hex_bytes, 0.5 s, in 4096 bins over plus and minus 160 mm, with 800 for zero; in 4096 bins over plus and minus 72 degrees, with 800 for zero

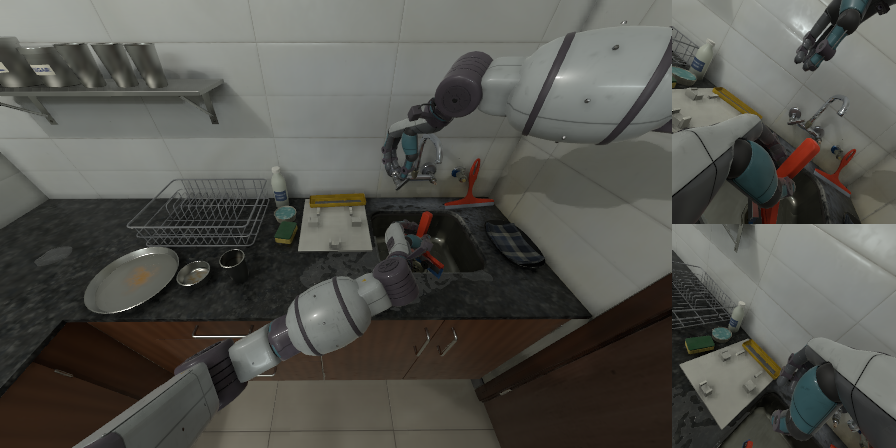R 176 310 581, 0 100 0, -36 0 93, 38, tips 21 29 153, 34 87 154, 9 87 154. L 261 489 494, 81 36 47, 50 0 -87, 17, tips 22 -40 153, 29 -79 154, 6 -77 154. Base. Head 0 42. Camera 645, 0 67 74, 100 0 0

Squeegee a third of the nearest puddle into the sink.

800800800800800800AE48008008008008008008008008006917712786A3807867FAF800800800800800800800800800800800800800800
